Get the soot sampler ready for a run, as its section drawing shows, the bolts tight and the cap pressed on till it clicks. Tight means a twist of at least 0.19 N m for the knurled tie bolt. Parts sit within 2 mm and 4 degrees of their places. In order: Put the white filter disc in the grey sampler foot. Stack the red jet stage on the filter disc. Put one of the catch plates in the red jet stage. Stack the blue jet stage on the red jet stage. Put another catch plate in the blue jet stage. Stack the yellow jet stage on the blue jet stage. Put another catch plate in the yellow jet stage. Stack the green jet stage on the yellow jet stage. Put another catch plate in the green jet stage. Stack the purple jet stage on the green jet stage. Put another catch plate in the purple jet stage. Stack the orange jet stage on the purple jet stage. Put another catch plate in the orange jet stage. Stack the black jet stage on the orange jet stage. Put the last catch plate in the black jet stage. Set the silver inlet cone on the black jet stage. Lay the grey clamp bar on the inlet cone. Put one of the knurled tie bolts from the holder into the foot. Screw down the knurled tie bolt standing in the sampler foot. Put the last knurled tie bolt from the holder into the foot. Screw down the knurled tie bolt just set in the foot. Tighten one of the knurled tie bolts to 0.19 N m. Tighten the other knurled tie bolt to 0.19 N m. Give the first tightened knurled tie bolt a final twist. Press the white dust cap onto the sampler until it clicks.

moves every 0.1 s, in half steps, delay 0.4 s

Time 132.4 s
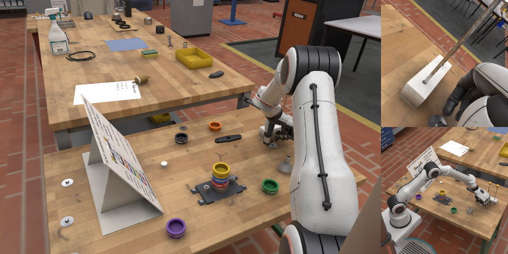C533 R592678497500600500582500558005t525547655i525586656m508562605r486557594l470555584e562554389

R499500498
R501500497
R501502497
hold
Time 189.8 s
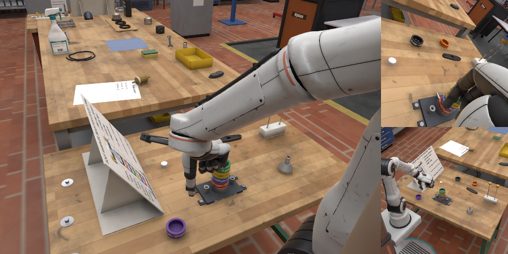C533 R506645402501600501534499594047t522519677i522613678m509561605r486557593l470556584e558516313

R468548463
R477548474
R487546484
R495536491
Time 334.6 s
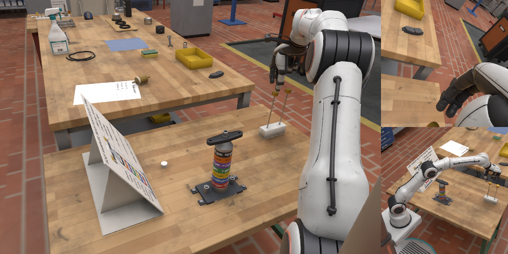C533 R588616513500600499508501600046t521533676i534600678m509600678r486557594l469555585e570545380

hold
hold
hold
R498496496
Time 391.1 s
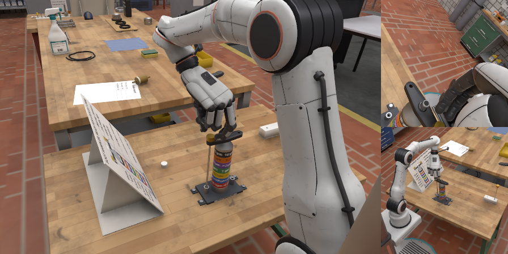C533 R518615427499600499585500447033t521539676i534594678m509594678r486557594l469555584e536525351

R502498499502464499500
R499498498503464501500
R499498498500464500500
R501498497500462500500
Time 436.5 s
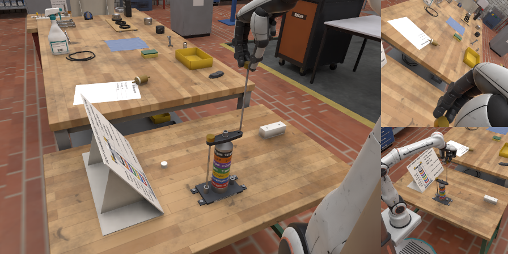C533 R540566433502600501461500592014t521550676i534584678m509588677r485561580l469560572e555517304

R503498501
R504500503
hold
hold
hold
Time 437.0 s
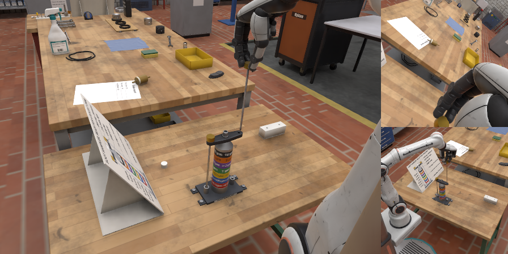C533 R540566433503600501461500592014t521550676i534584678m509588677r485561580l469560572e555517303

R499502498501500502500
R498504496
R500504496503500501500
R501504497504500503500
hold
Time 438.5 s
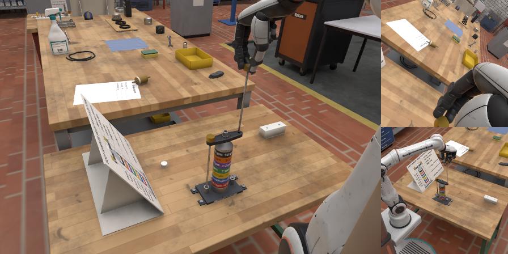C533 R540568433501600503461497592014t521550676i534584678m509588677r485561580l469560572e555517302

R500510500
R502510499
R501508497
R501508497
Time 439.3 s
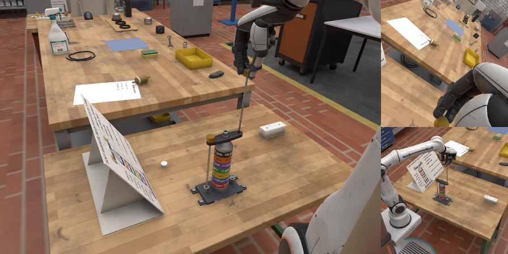C533 R540572433501600503461497592014t521550676i534584678m509588677r485561580l469560572e555517301

hold
R502506499
R502514499
R502522499
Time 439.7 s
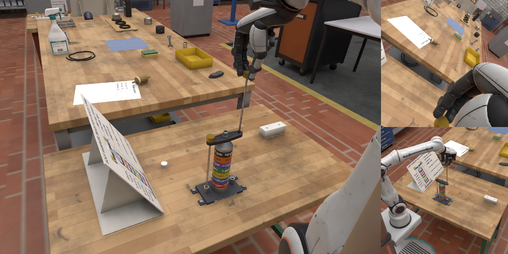C533 R540573433502600503461498592014t521550676i534584678m509588677r485561580l469560572e555517302

R502526499
R502528499501500502500
R502526499
R502526499
R500526500
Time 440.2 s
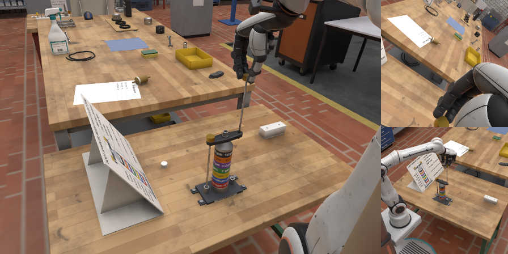C533 R540576433502600503461498592014t521550676i534584678m509588677r485561580l469560572e555517301

R500528500
R500528500
R500528500t502518494i498489496m499487494
R502526499
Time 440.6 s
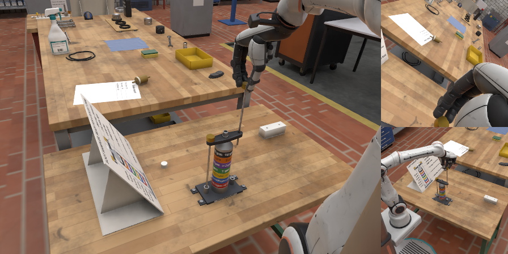C533 R540582433501600503461498592014t521550676i534584678m509588677r485561580l469560572e555517301

R501526497
R502526499
R500528500
R502528499
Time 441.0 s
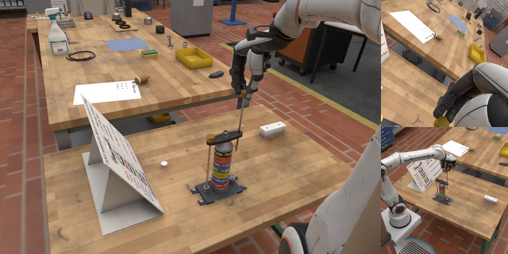C533 R540588433501600503461498592014t521550676i534584678m509588677r485561580l469560572e555517302

R501526497
R501528497
R502528499
R500528500
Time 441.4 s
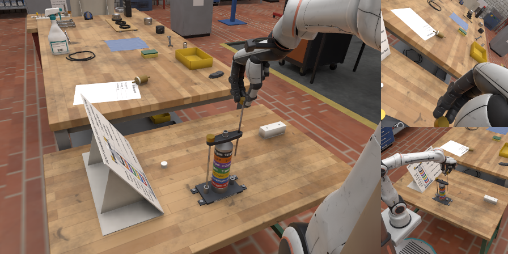C533 R540594433501600503461498592014t521549676i534583677m508587677r485561580l469560572e555517303

R500526500
R500526500
R502528499
R501528497
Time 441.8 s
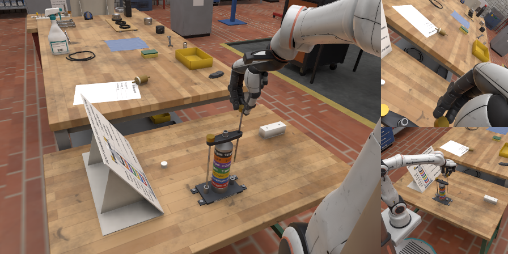C533 R540601433501600503461498592014t521549676i534583677m508587677r485561580l469560572e555517304

R501526497
R499526498
R500522500
R502520499
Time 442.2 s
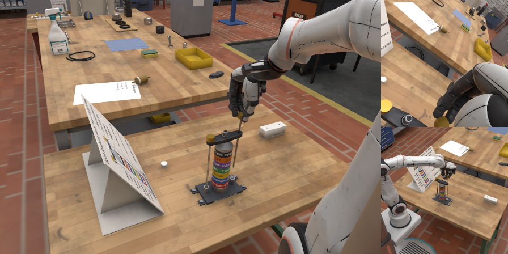C533 R540607433501600503461498592014t521549676i534583677m508587677r485561580l469560572e555516305

R502514499
R500510500
hold
hold
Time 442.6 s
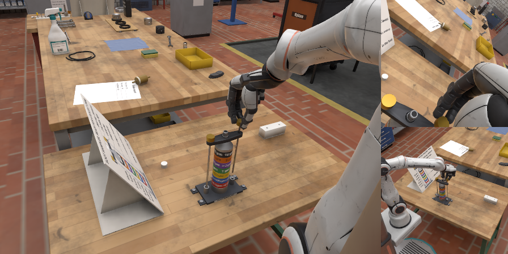C533 R540613433501600503461498592014t521549676i534583677m508587677r485561580l469560572e555516307

R502498499
hold
hold
R500502500498500501500
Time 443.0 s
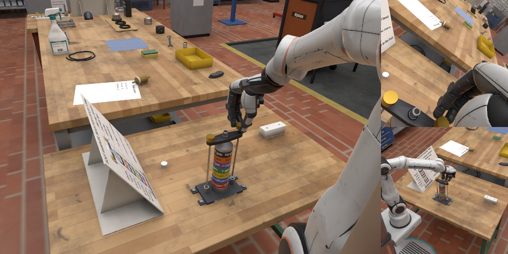C533 R540615433501600503461498592014t521549676i534583677m508587677r485561580l469560572e555516308

R500504500497500499500
R502506499497500499500
R501506497
Rt501519494m500489495
hold
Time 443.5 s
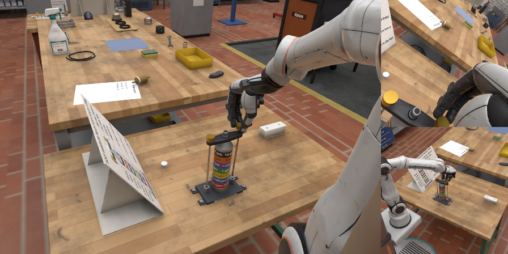C533 R540616433501600502461498592014t521549676i534583677m508587677r485561580l469560572e555516308

R500498500
hold
hold
R500500500
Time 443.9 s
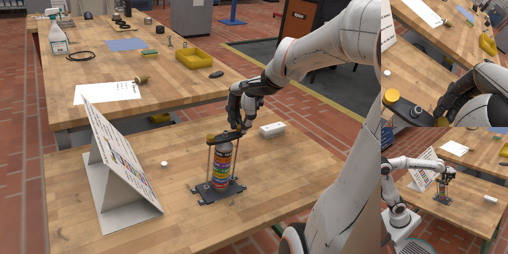C533 R540617433501600501461499592014t521549676i534583677m508587677r485561580l469560572e555516309

R500502500
R500504500
R500504500497500499500
hold
R500502500
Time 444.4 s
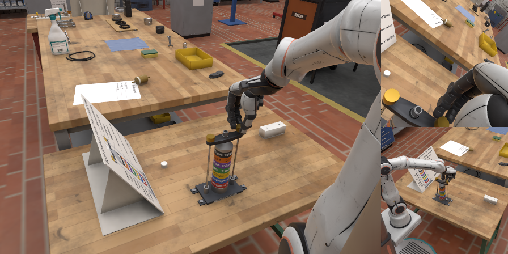C533 R540617433501600501461499592014t521549676i534583677m508587677r485561580l469560572e555516309

R499504498
hold
hold
R500500500500508500500
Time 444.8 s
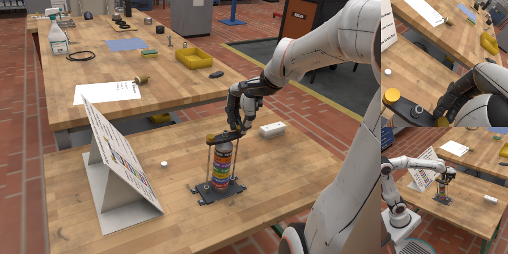C533 R540618433501600500461501592014t521549676i534583677m508587677r485561580l469560572e555516311

R500500500500516500500
R500500500500526500500
R500500500500532500500
R500500500502534499500
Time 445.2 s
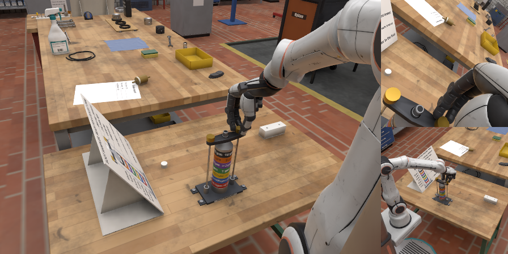C533 R540619433501600500462501592014t521549676i534583677m508587677r485561580l469560572e555516311

R500500500502534499500
R500500500500536500500
R500500500500536500500
R500500500502532499500
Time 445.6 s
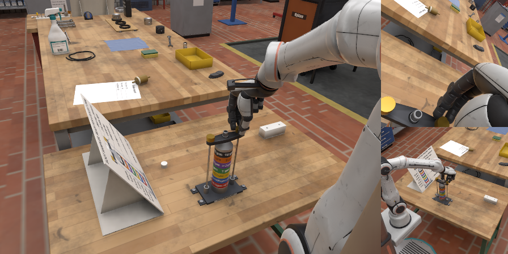C533 R540619434501600499481501598014t521549676i534583677m508587677r485561580l469560572e556516309

R501500502502526499500
R501500502500516500500
hold
hold
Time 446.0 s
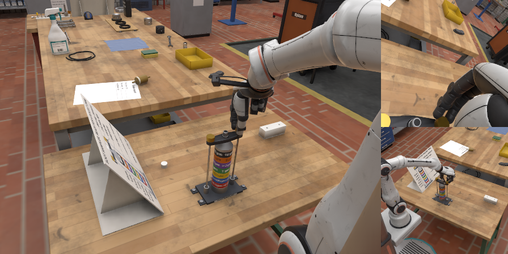C533 R539619434500600500507500600014t521549676i534583677m508587677r485561580l469560572e557516307

hold
Rt501509498i499496499m500495498
Rt500499500i500501500m500500501
Rm500501500
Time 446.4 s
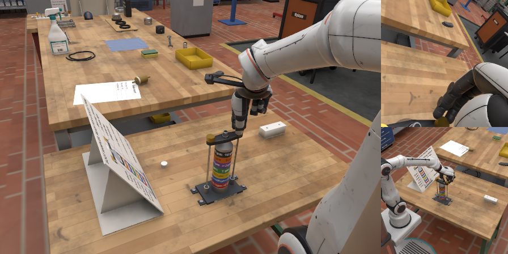C533 R539619434501600500517500599014t520549676i534582677m508587677r485561580l469560572e557516308

Rt500499500i500502500m500502500
Rt500499500i500502500m500502500
Rt500497500i500503500m500504500
Rt500493499i500508500m500506500r500500504l500499502
Rt501493499r500499506l501497507
Rt501496500m501502501r501495507l501498505
Ri500502501m501499501r500497508l501498508
Rr500500505l501499506
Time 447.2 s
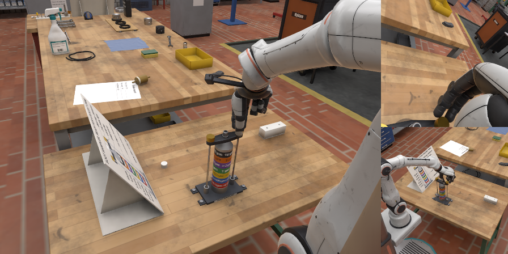C533 R539619434501600500517500599022t520545677i534586677m508591677r485561580l469560572e557516308

Rr500501505l501499506
Rr500500503l500500502
Rl500500501
Rr500499501
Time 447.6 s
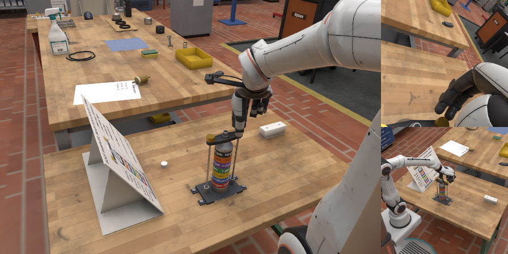C533 R539619434501600500517500599033t521539676i534593678m509594678r486557589l469556580e557516308

R502498499500494500500
R501496497500488500500r500500501
R501492497500478500500
R501488497500470500500
R502488499500464500500
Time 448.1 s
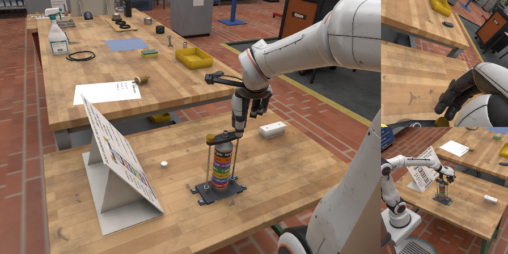C533 R539619434501600500517500599032t521540677i534593678m509593678r486557593l470556584e557516308

R502490499500464500500
R503492501499464503500
R503494501499464503500
R502496499501462502500
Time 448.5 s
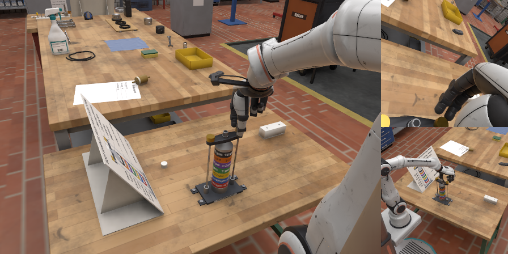C533 R539618434501600500502500600032t521540677i534593678m509593678r486557594l470556584e557516306

R500498500501462502500
R500498500499462503500
R502498499499462503500
R502498499499462503500
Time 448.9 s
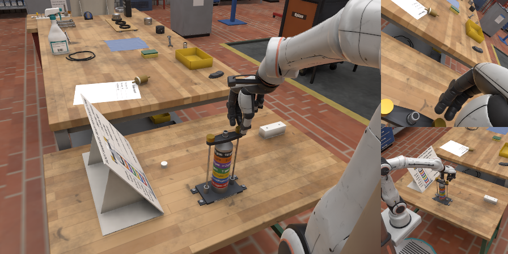C533 R540616434501600500474501597032t521540677i534593678m509593678r486557594l470556584e556516308

R502498499498462501500
R502500499498462501500
R502500499498464501500
R502500499498464501500
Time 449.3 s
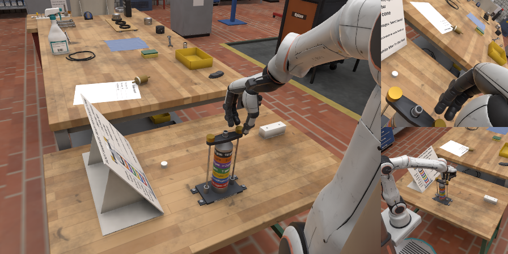C533 R540616433501600501448500585032t521540677i534593678m509593678r486557594l470556584e555516313

R502500499498462501500
R503500501498462501500
R503498501498462501500
R502498499498462501500
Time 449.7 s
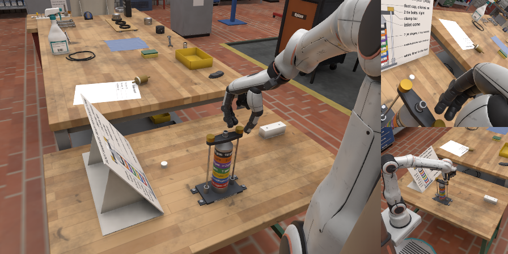C533 R541616433501600501426500567032t521540677i534593678m509593678r486557594l470556584e556516320

R504500498498464501500
R504500498497464499500
R502500499497462499500
R501500497497462499500
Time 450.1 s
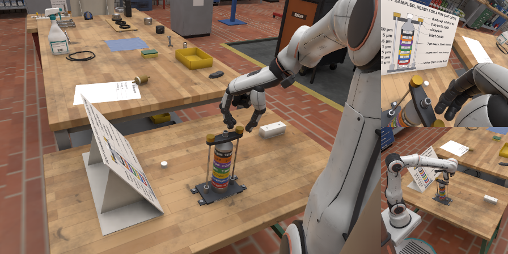C533 R542615434500600501410500543032t521540677i534593678m509593678r486557594l470556584e558517329

R502504499497464499500
R502506499498464501500
R502510499498462501500
R501510497497466499500
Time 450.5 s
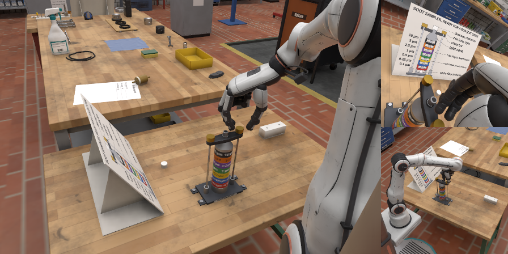C533 R542615434500600501401500515032t521540677i534593678m509593678r486557594l470556584e559519338

R499508498497474499500
R500506500499484498500
R502502499499492498500
hold
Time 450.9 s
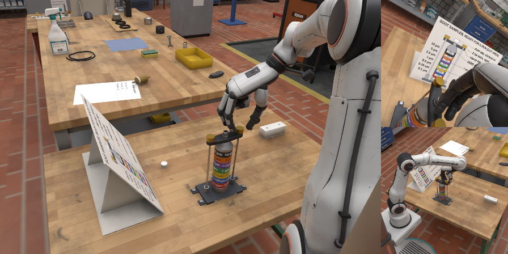C533 R543617434499600502401500487032t521540677i534593678m509593678r486557594l470556584e560521347

hold
hold
hold
hold
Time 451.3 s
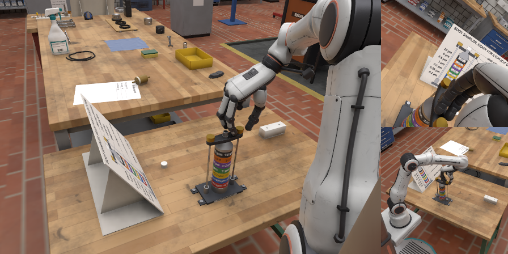C533 R543618434500600501404500473032t521540677i534593678m509593678r486557594l470556584e560523351

R500498496
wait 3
Rt500505500i500494500m500495500
hold
Rt500505500i500494500m500494500
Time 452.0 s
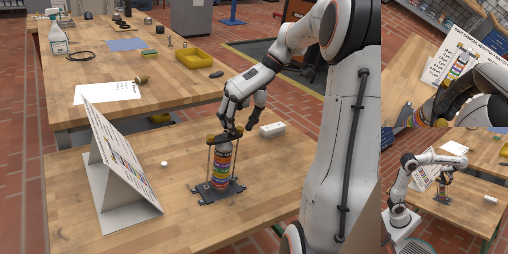C533 R543618434500600500404500473032t521540677i534593678m509593678r486557594l470556584e560523351

Rt500504500i500494500m500494500
Rt500504500i500494500m500499500
Rt500499500i500493499
Ri499493500
Rt500504499i499498499m500497499
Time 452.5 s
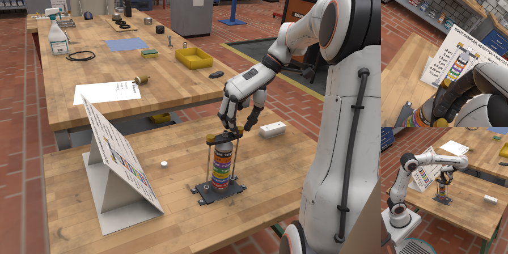C533 R543618434500600500404500473021t521545677i534587678m509588678r486557594l470556584e560523351

Rt501514497i498495498m499492498r500500497l501500498
Rt502520494i498492496m499490496r500500496l501501496
Rt502518495r500500496
R500500500500504500500i498491497m500490496r500500496l501501496
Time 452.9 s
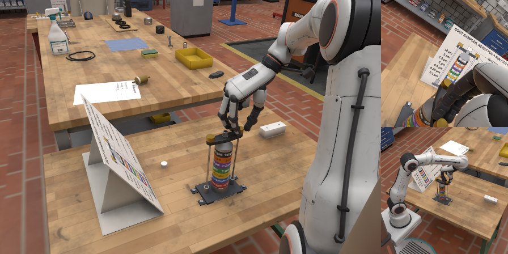C533 R543618434500600500404500473019t521544677i534580679m509588678r486557594l470556584e560523351

R499498498500512500500t501517495r500500496l501501497
R499498498500522500500t501519494i498491497m500490496r500501496l500501497
R499498498500532500500t501520493i498490496m499489495r500501496l500500497
R501498497503536501500t502522493m499488495r500501496l500500497
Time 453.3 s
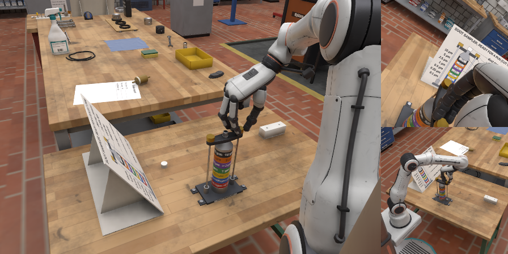C533 R543618434500600500404500474014t522547676i534580678m509587678r486557590l470557581e560523351

R501498497503538501500t502524492i498489496m499487495r500501496l500501497
R502498499502538499500r500501496l500501497
R500498500500540500500
R502498499503538501500m500487494r499502498l500501498
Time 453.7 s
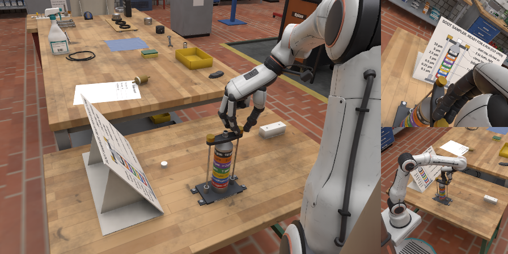C533 R543618434500600499400500492014t521547676i534579678m509586678r486558585l470557577e560522347

R502498499503538501500
R502498499502538499500
R502498499502538499500
R500498500502540499500
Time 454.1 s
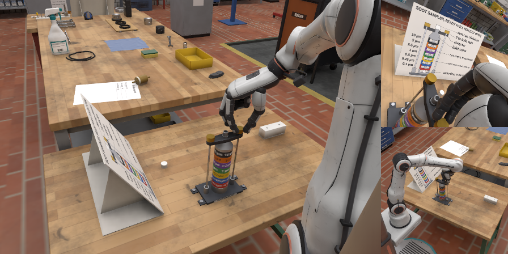C533 R542618433500600499402500521013t521548676i534579678m508587678r486559581l469559573e559519339

R500498500502538499500
R503498501502538499500
R503498501502538499500
R503498501502540499500
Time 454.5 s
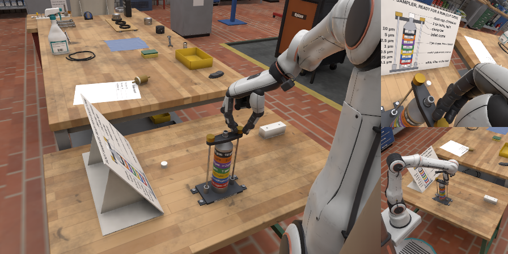C533 R541618433500600499413500548013t521548676i534579678m509587678r486560580l469559572e558517330

R503498501504538498500
R503498501503538496500
R503498501501538497500
R503498501502538499500
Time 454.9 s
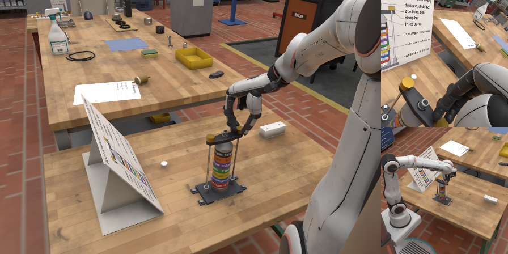C533 R541618433499600499430500572013t522548676i534579678m509587678r486560580l469559572e556516321

R503498501502538499500
R503498501501538497500
R503498501501538497500
R504498500501536497500
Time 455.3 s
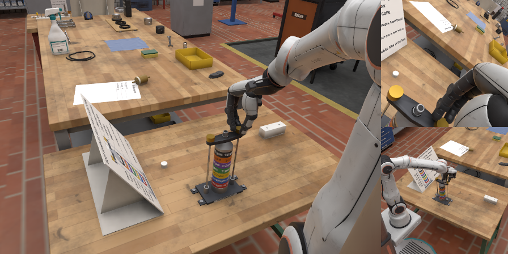C533 R540618433500600499454500589013t522548676i534579678m509587678r486560580l469559572e555516314

R504498500499536498500
R504498500499536498500
R504498500501536497500
R504498500501538497500
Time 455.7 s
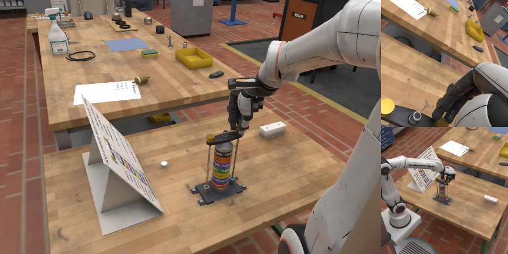C533 R539618434499600500482500598013t522548676i534579678m509587678r486560580l469559572e556516308

R504500500499538498500
R504498500498538496500
R504498500498540496500t500523492m499486494r500501499
R504498500499540498500
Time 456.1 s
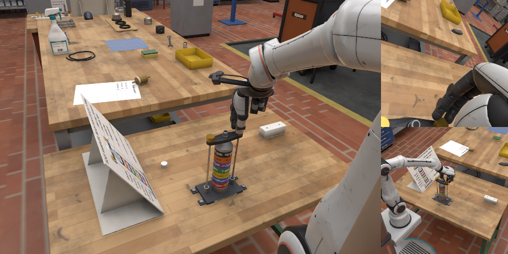C533 R539618434499600500509500600013t522548676i534579678m509587678r486560580l469559572e557516307

R504498500499538498500
R504498500499538498500
R506498499499538498500
R506498499497538499500
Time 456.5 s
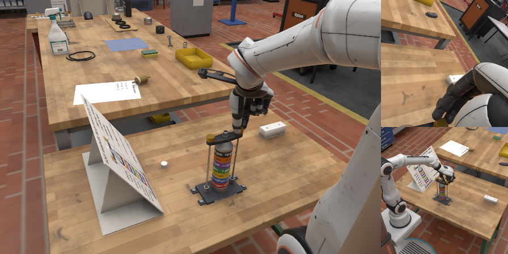C533 R539618435499600500538500593013t522548676i534579678m509587678r486561580l469559572e557516309

R506498499496540497500
R506498499496540497500
R505498497499538498500
R505498497499538498500
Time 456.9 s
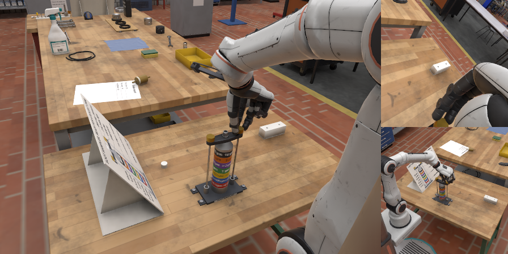C533 R539618436499600501563500578013t522548676i534579678m508586678r486561579l469559572e556516315

R505498497497540499500
R506498499497540499500
R505498497497540499500
R505498497497540499500
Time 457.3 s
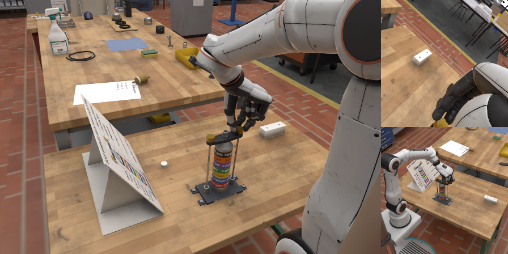C533 R539618437500600501582500557013t522548676i534579678m508586678r486561579l469559572e553516322

R505498497497538499500
R505498497497538499500
R504498495497538499500
R504498495498540501500
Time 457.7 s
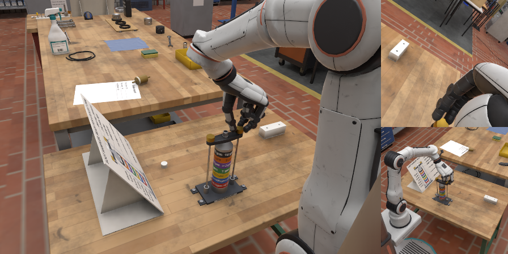C533 R539618437500600501596500529013t522548676i534579678m508586678r486561579l469559572e549517331

R504498495498540501500
R504498495497538499500
R504498495497540499500
R504498495498540501500t500525492i497491497
